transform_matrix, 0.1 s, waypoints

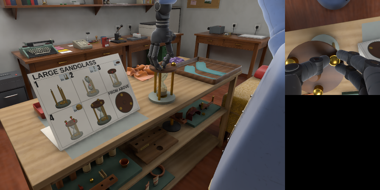R 602 -132 215, -1 0 -100, 25 97 0, 11, tips 0 -17 176, 15 17 178, -15 17 178. Base. Camera 25 578 493, 63 -64 -44, -71 -70 -1
matrix: -0.968 0.250 -0.006 0.602 0.250 0.968 0.002 -0.132 0.006 0.000 -1.000 0.215; gripper: 0.011; thumb: 0.000 -0.017 0.176; index: 0.015 0.017 0.178; middle: -0.015 0.017 0.178
base: 0.000 0.000 0.000

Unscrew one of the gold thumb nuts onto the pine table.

matrix: -0.943 -0.332 -0.003 0.605 -0.332 0.943 -0.001 -0.132 0.003 0.000 -1.000 0.215; gripper: 0.000; thumb: 0.000 -0.004 0.171; index: 0.015 0.006 0.174; middle: -0.015 0.007 0.174
